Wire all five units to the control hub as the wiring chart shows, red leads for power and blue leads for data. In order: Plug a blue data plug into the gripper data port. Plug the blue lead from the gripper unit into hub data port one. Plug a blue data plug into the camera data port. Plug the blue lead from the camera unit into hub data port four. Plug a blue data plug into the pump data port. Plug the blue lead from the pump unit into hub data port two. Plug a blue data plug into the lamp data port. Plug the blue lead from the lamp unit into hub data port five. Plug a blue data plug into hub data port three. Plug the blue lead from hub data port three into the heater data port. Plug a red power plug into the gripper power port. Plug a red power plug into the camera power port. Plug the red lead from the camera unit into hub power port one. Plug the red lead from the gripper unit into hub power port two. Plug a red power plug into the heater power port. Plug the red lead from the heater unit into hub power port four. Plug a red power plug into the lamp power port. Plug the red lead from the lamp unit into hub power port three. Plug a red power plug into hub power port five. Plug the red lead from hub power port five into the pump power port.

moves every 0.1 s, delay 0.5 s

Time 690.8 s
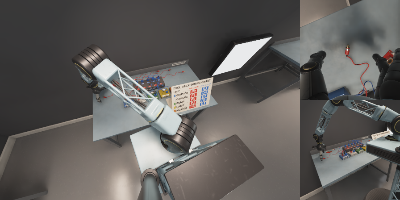C558 R373718408496599515514485598145t500414676i530625657m500582678r470625657e439569343

R500496495506503511500t500507499m500489500
R500497495506503511500t500508499m500489500
R500497496505504511500t500508499m500488500
R500498496505504511500t500509500m500488500
R500500496506503511500t500509500m500488500
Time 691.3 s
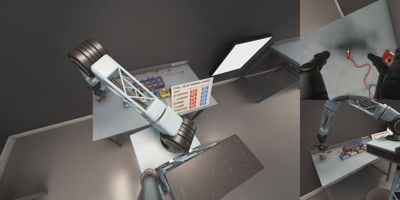C558 R373716406479595525522480595116t500426677i530625657m500565678r470625657e442561339

R500503495506503511500t500510500m500489500
R500505495506503511500t500510500m500488500
R500506495506503511500t500509500m500488500
R499506495506503511500t500509500m500488500
R499506495506503511500t500510500m500488500
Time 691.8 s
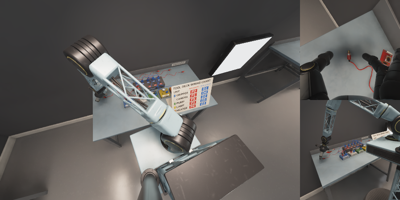C558 R372714403463586536533476591089t500437676i530625657m500549678r470625657e442557336

R500506495506503511500t500512500m500494500e489515497
R499505495506503511500t500512500m500494500
R499506495506503511500t500512500
R499506495506503511500t500512500
R500507496505503510500t500512500
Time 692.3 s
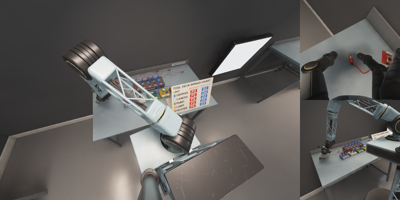C558 R371716401449571548544474586056t500451676i530625657m500530678r470625657e440560335

R500510496504503508500t500502499m500498499
R500516498503502506500t500506498i500497503m500488496r500498502
R500514499502501504500t500502500i500500501m500499500r500500499
R500507500t500504501m500502501
R500501500501500501500t500503501r500501499
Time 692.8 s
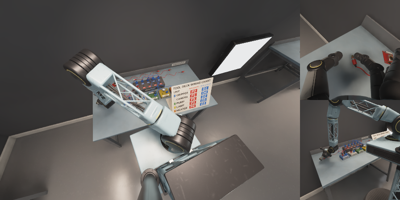C558 R370719399439555558554474580032t500467676i530625657m500522678r470625657e434569334

Rt500502499m500499499r500503498
Rt500503500m500501500r500503497
Rr500502498
hold
Rt500520496i500503497m500511501r500503497
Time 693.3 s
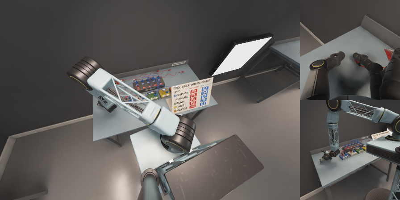C558 R370724398437548561558476578023t500472676i530624657m500518677r470622659e431578336

Rt500526489m500513501r500502498
Rt500525488m500513501
Rt500522488i500503497m500513501
Rm500513500
Rm500513500
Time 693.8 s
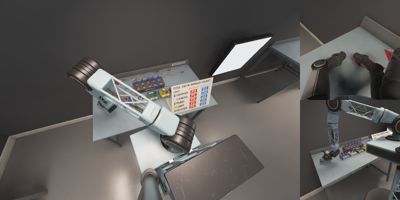C558 R370724398437547562558475578022t500476676i530624658m500521678r470624657e430579336

Rm500512499
Rm500512499
Rm500508499
hold
hold
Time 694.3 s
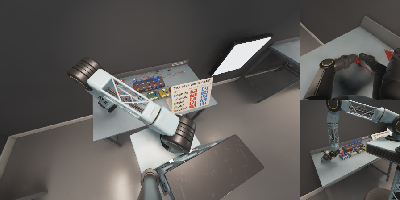C558 R370724398437547562558475578009t500506663i530625657m500539679r470626656e430578336

hold
R500502501
R501505502
R501507504
R501509504e497509501
R501510503
